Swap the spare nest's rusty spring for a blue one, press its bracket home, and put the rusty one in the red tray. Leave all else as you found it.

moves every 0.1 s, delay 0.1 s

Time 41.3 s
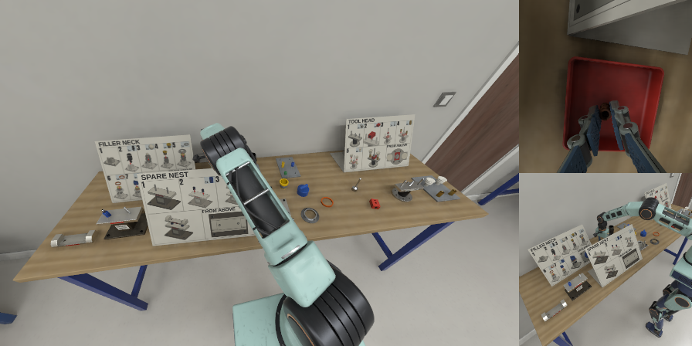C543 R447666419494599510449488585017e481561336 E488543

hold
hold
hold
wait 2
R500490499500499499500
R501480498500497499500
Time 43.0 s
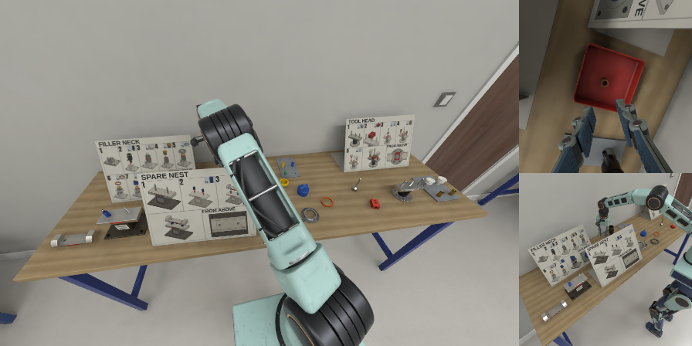C543 R454639419498599514433488574034e485546330 E488543

R535480508501494497500
R537483509501494497500
R537489510502494498500
R536494509502493498500
R536497510501493497500
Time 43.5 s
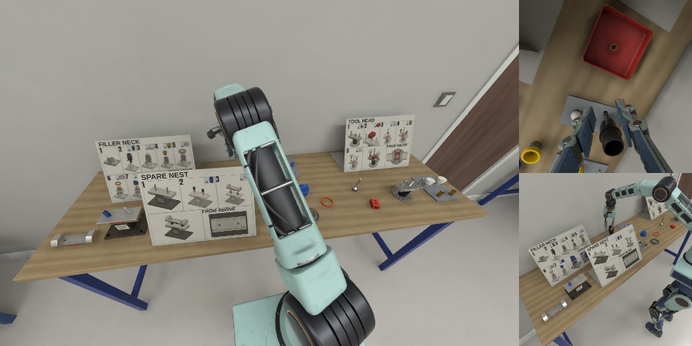C543 R473630424500598518425488565034e494538329 E488543

R535500511501493497500
R537501512502493497500
R538501512502493498500
R537502512502494498500
R538503513502494497500
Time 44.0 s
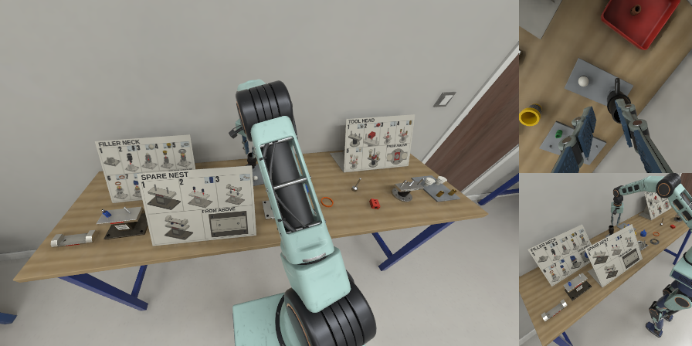C543 R491630429502598520417490554034e503536331 E488543

R538504513502493497500
R538504514502493497500
R537504513502493498500
R535504513502493498500
R535504513502494498500
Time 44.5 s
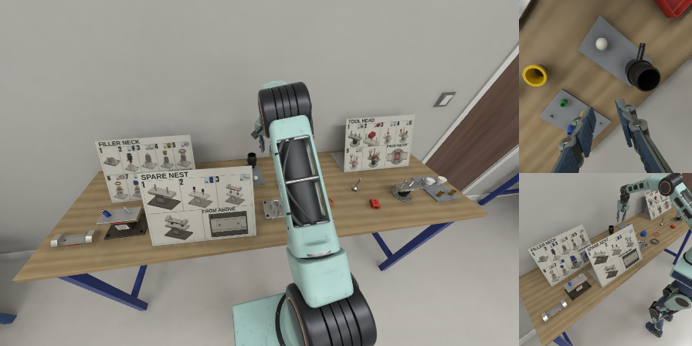C543 R514632437503597524409493542034e513537335 E488543

R532504512502494498500
R530506511502494497500
R530508512502494497500
R528511512502494498500
R527513511502494498500
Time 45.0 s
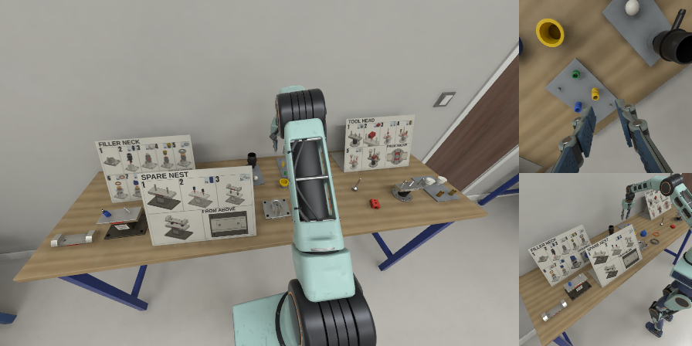C543 R531635444504596528405496530034e522541339 E488543

R525516510502495498500
R523517511502495498500
R522518510502495498500
R521518510502495498500
R519516509501495499500
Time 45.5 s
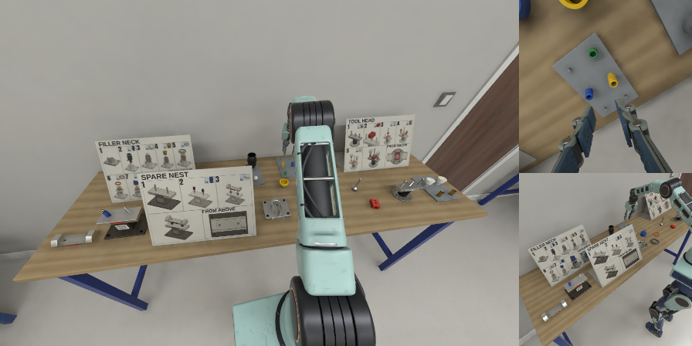C543 R544644450505595531402498520034e529548344 E488543

R518516508501496499500
R516516508502496499500
R513514507502496498500
R508507504
hold
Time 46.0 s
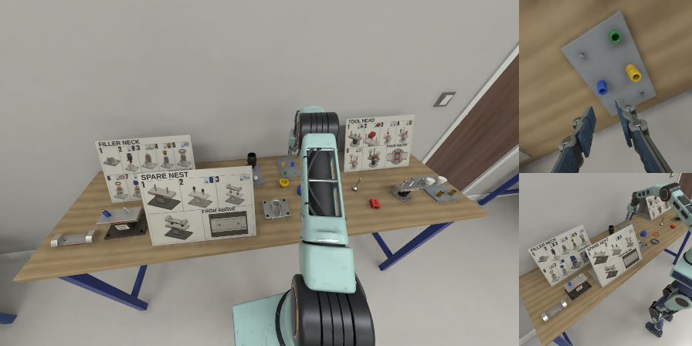C543 R552652454505594533401500513034e536556348 E488543

R500500499
hold
R500501500
R500504500
R499509499
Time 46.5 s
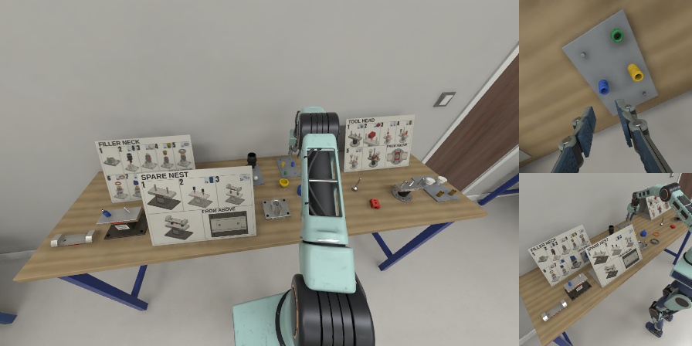C543 R553653454505594534401501513034e536556348 E488543

R499512498
R498513498
R499514499
R499515500
R499515499
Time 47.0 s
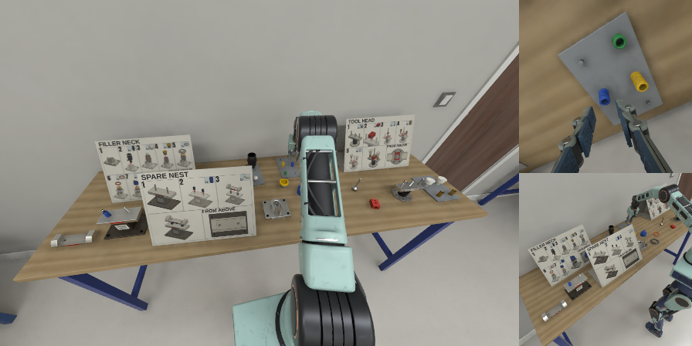C543 R553660453505594534401501513034e536558349 E488543

R499514499
R499512499
R499510499
R499505499
hold
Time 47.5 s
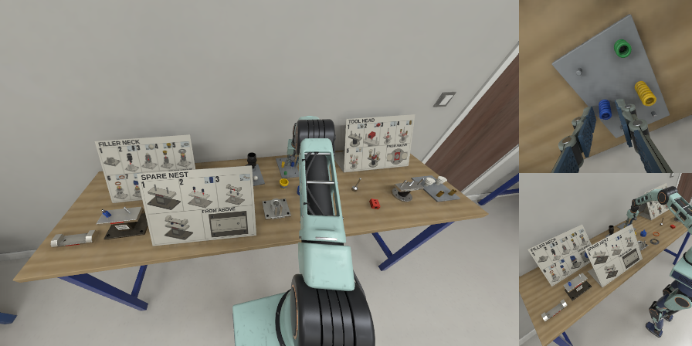C543 R552666453505594534401501513034e536561350 E488543

hold
hold
R500500500500500500474
hold
hold
hold
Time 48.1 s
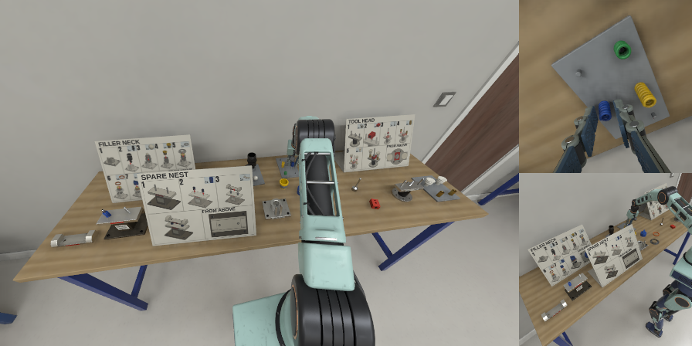C543 R552666453505594534401501513023e536561350 E488543

hold
hold
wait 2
R501499500
R501497500
R500495500
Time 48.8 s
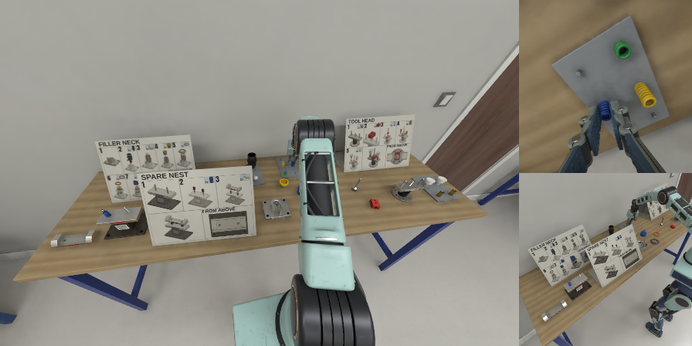C543 R552666453505594534401501513016e536561350 E488543

R499493500
R499491500
R500489500
R501487500
R501485500
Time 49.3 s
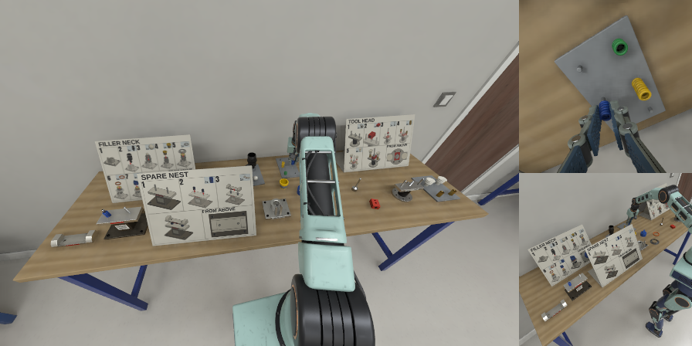C543 R552663453505594534401501513016e535559349 E488543

R500483500
R500482501
R500488501
hold
hold
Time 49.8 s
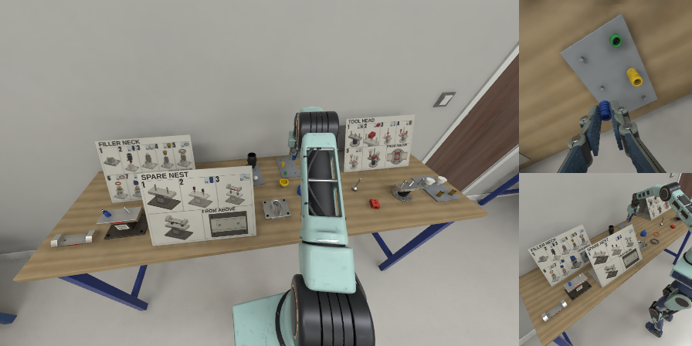C543 R552654453505594534401501513016e535555348 E488543

hold
R499490497500503500500
R498480495500506500500
R497474494500508500500
R496474494499509500500
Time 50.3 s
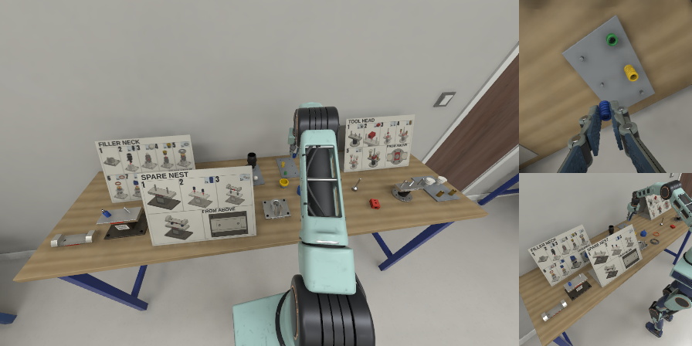C543 R552648452507594534402500519016e534552346 E488543

R496473493499510500500
R494471491500510500500
R493470490500511500500
R492469490499512500500
R491469489499512500500
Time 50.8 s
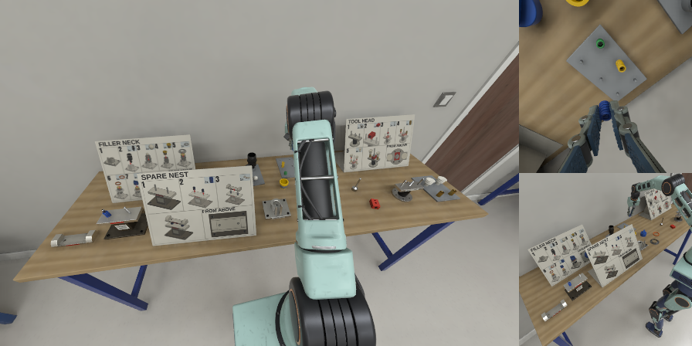C543 R549632447513594532407500538016e527542341 E488543

R490469487500512500500
R489470485500513500500
R489470484499513500500
R487470482499514500500
R484471481499514500500
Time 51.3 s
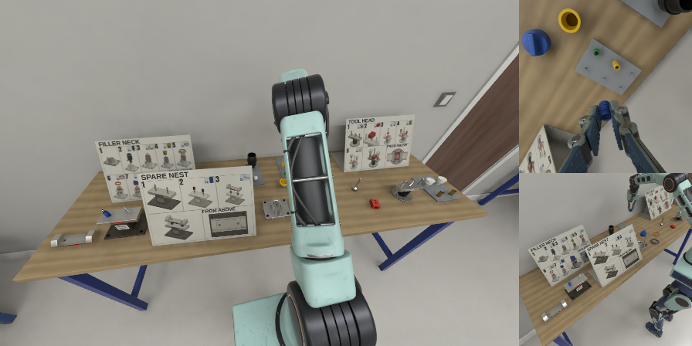C543 R543615439520594528419500559016e519534333 E488543

R481470479500514499500e480488484
R480471477500514499500e480488483
R479473475499514500500e484489483
R478474475499514500500
R477478475499513500500
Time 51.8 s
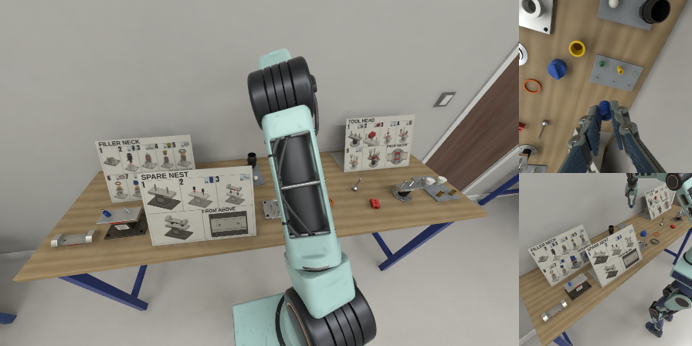C543 R532599426527594522438500578016e509526324 E488543

R477482475499513500500
R476485475499513500500
R477489476499513500500
R477492477499512500500
R477493477500512500500
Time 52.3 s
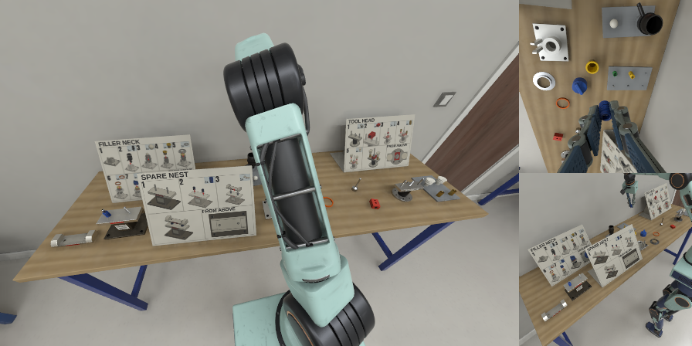C543 R520591412531594514459500591016e503522315 E488543

R478494479500511500500
R478495479499511500500
R479497481499510500500
R480498482499509500500
R482499483500508500500
